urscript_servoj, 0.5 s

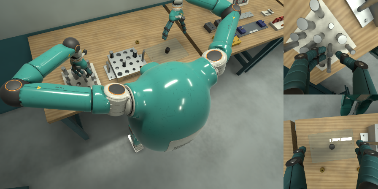R joints 85 73 -64 103 115 -107 -37, 371 -273 1048, -34 1 -94, 2 100 0, 126, tips 0 -75 146, 12 74 147, -12 74 147. L joints 79 93 -75 126 -84 78 -83, 346 326 960, 0 0 -100, -70 -71 0, 24, tips 0 21 145, 12 -20 147, -12 -20 147. Torso joints 486. Base. Camera -236 296 1771, 37 -25 -89, -41 -91 8
servoj([1.4865, 1.2777, -1.1159, 1.7941, 1.9993, -1.8678, -0.6447]) # right
rq_move(0) # right
set_thumb([0.000, -0.075, 0.146]) # right
set_index([0.012, 0.074, 0.147]) # right
set_middle([-0.012, 0.074, 0.147]) # right
servoj([1.3713, 1.6202, -1.3003, 2.2045, -1.4714, 1.3543, -1.4567]) # left
rq_move(207) # left
set_thumb([0.000, 0.021, 0.145]) # left
set_index([0.012, -0.020, 0.147]) # left
set_middle([-0.012, -0.020, 0.147]) # left
set_torso([0.486])
set_base([0.000, 0.000, 0.0000])

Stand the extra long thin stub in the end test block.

servoj([1.3622, 1.6171, -1.3040, 2.2123, -1.4835, 1.3450, -1.4469]) # left
rq_move(240) # left
set_thumb([0.000, 0.013, 0.145]) # left
set_index([0.012, -0.011, 0.147]) # left
set_middle([-0.012, -0.010, 0.147]) # left
